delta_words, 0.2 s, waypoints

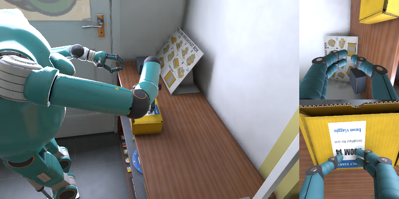R 60 685 833, 5 100 1, -17 0 99, 27, tips 0 -22 146, 12 21 147, -12 22 147. L -106 597 1056, 95 32 6, -32 95 -6, 7, tips 0 13 145, 12 -11 146, -12 -12 146. Base. Camera 1533, 5 61 79, 100 -8 0

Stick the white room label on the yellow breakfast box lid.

R down 10 tipaway 0 close 1t500500500i500499500m500499499 L down 1 tipaway 0 open 1t500500500i500501500m500501500 B500500500
